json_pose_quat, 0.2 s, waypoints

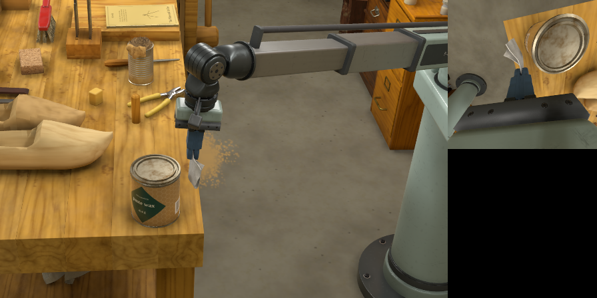R 921 594 144, 9 0 -100, 100 -1 9, 2. Camera 1031 1923 1074, -11 -82 -57, -99 10 5
{"arm": {"position": [0.921, 0.594, 0.144], "rotation": [0.034, 0.709, 0.704, 0.032], "gripper": 0.002}}

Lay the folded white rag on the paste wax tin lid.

{"arm": {"position": [0.922, 0.630, 0.156], "rotation": [0.001, 0.709, 0.705, 0.002], "gripper": 0.000}}
